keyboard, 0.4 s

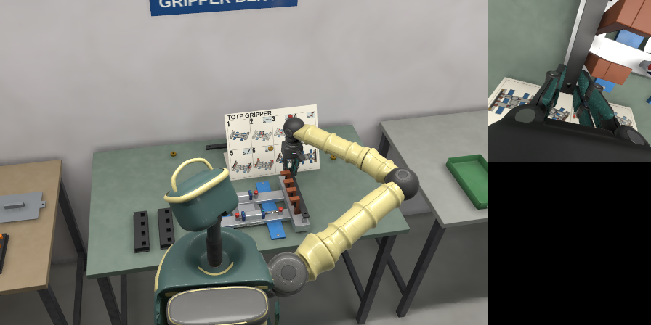R 220 1459 1523, 1 100 0, -98 1 -19, 24. Base. Camera 1568, 1 68 73, 100 -2 0

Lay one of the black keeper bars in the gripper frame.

> f8 x9
